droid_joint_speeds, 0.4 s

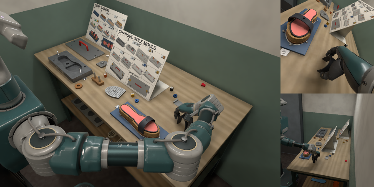R joints 87 49 -104 65 132 -61 -77, 611 -249 41, 0 -1 -100, 22 97 -1, 63, tips 15 9 124, 24 89 126, 6 85 125, -10 40 65, -22 39 59. Torso joints 680. Base. Camera 46 -519 772, 52 52 -68, 70 -71 -1

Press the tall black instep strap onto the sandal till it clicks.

[0.00, 0.00, 0.00, 0.00, 0.00, 0.00, 0.00, 0.41, 0.001, 0.004, 0.000, -0.001, -0.014, 0.000, 0.000, -0.005, 0.002, 0.000, 0.000, 0.004, 0.001, 0.000, -0.001, 0.000, 0.000, 0.000, 0.000]
